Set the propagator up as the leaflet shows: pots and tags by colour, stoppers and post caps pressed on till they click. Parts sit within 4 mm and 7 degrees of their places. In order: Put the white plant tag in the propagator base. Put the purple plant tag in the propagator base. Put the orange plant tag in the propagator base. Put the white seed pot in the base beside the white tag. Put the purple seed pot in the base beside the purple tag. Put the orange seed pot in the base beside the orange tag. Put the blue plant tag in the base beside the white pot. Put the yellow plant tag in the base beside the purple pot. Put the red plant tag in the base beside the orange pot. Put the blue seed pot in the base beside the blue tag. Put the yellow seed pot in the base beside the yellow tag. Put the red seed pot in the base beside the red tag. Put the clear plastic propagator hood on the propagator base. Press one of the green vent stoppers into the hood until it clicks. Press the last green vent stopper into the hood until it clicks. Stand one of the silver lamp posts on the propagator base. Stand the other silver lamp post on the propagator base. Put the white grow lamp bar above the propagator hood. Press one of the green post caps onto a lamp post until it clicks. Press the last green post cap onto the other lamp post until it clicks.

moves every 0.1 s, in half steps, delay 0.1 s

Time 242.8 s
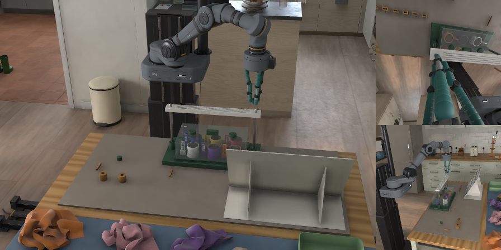C529 R564714684499600500423499436021e524641726

R502518499
R500512500
R500506500
hold
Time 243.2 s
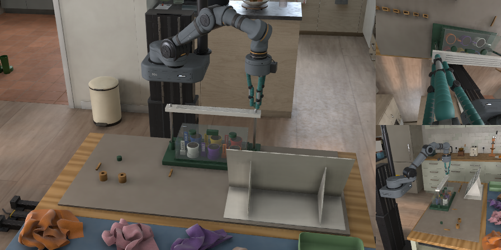C529 R566718684500600500423500436021e525642726

R498502501
hold
hold
hold
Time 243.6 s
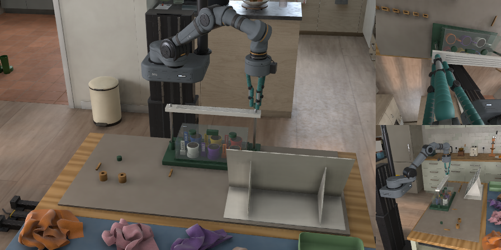C529 R565718684500600500423500436021e524642726

R502502499
R499504498
R499504498
R500504500
hold
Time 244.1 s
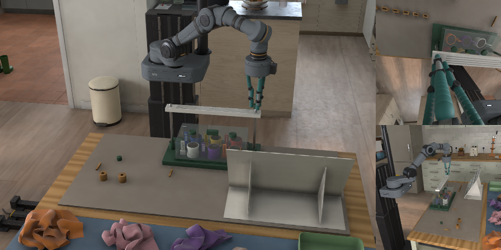C529 R565719683500600500423500436021e524642726

R500504500
R500504500
R500504500
hold
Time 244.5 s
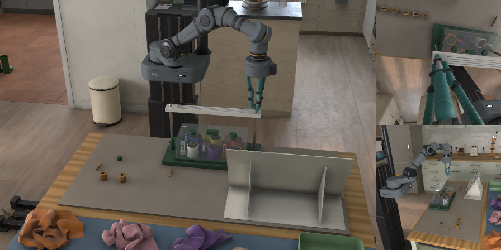C529 R565720683500600500423500436021e524642726

R500502500
R500506500
R500510500
R500510500
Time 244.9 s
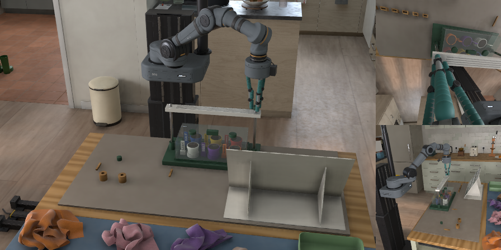C529 R565721683500600500423500436021e524642726

R500510500
R500510500
R500506500
hold
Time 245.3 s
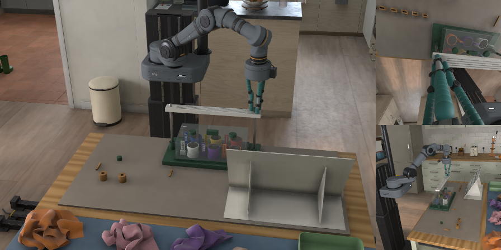C529 R565723683500600500423500436021e524643725

hold
hold
R500500500500500500514
R500500500500500500511
hold
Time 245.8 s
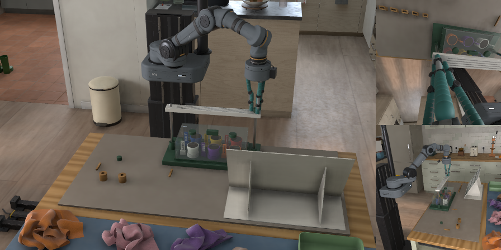C529 R566723684500600500423500436022e524643725

hold
hold
hold
R498484501
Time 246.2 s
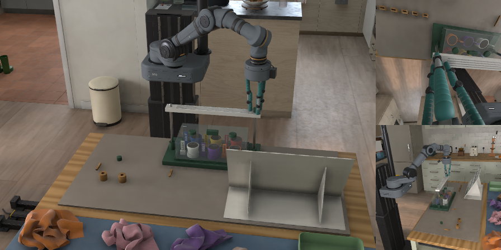C529 R566723684500600500423500436032e524643725

R494466501500500500506
R478454501500502500500
R457452502501504502500
R430460501501504502500
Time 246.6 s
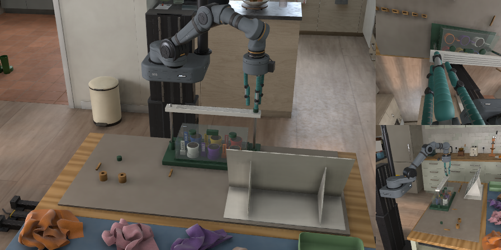C529 R562716684500600500422500437038e522640726

R410470501500504500500
R401480503502506499500
R397490505503506501500
R399496504501506502500
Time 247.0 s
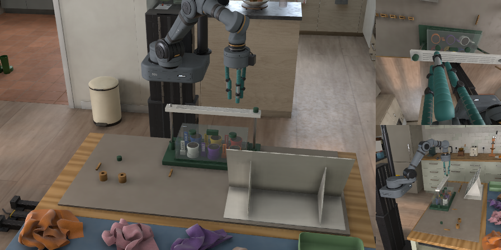C529 R542710684501600500420500440038e508630730

R398498502501506502500
R398500502501506502500
R396500503503504501500
R396500503503504501500
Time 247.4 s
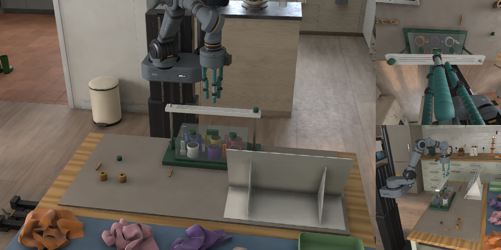C529 R520710685500600499418500443038e491624734

R396500503501506502500
R398500502501506502500
R398500502501506502500
R396500503501506502500
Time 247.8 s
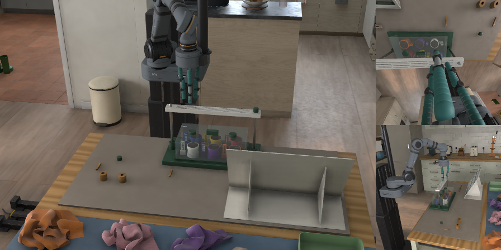C529 R497709685500600500415500447038e477620738

R398500502500506500500
R398500502500506500500
R396500503501506502500e443498510
R396500503501506502500
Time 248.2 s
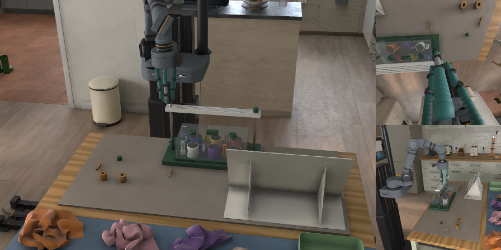C529 R474709686501600500413500451038e465619742

R398500502
R401502503500504500500
R405506503501506502500
R415516501501506502500
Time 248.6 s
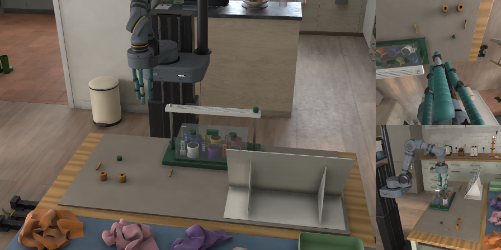C529 R451710687501600500411501454038e453619743

R424528501
R433542502498504501500
R441554500498506501500
R450566501501506502500
